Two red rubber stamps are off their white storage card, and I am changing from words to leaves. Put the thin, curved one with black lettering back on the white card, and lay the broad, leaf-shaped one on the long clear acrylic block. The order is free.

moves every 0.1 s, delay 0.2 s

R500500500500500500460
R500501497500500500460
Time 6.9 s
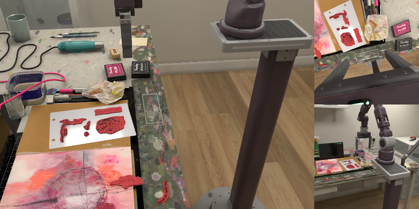C536 R480594449500600500488500599110e522482453

R500503491500499500460
R501508480500498500500
R502513469500498500460
R502517457500497500471
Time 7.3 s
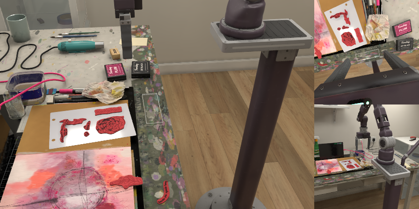C536 R480595447500600500487500599092e522482453

R502520449500496500500
R502521445499496500500
R503522443499496500500
R502522442499496500500
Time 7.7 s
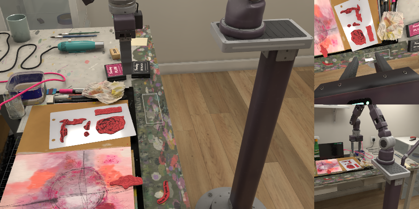C536 R481602430500600501483499599052e519486443

R502523442499496500500
R502524443499496500500
R502525443499496501500
R502526444499496501500
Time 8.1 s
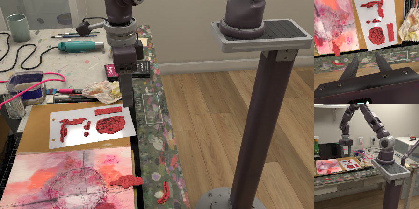C536 R482611407501600501478499597052e517495428

R503528444499496500500
R502527449498497500500
R501525454498497501500
R500519465499498501500
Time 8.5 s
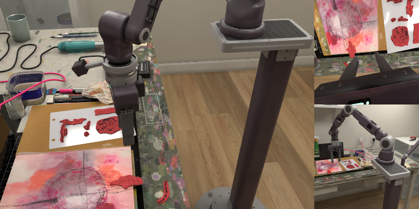C536 R484622385501600501473499596052e517508414

R501514476
R500508488
R500503495
hold
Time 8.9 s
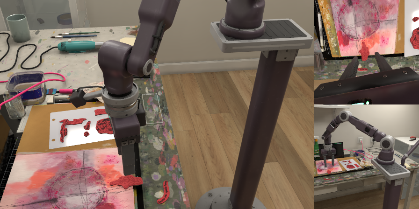C536 R484629373500600501471499596052e517519405

hold
hold
R499503499
R499507499
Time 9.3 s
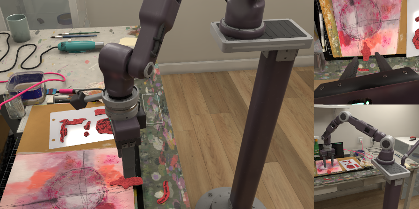C536 R484629372500600500471500596052e517520405

R499515499
R500521499500499500500
R500526499
R500525499
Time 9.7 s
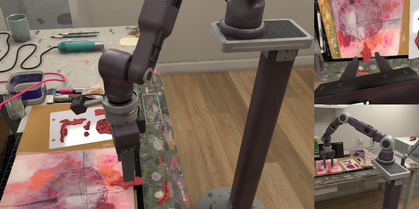C536 R484633372500600500471500596052e516522404

R500519499
R500512500
hold
hold
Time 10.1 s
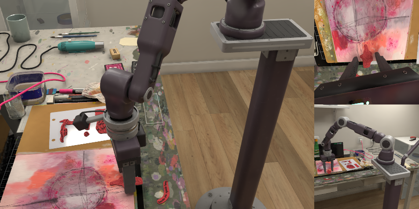C536 R484642372500600501470499595052e515530402

hold
R500501500500500500493
hold
hold
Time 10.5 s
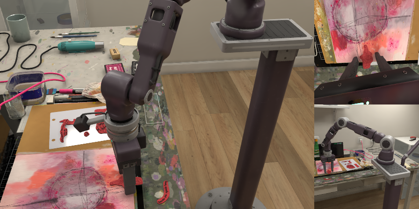C536 R484643372500600500470500595052e515530401

R500501500500500500504
R500501500499500500493
hold
hold
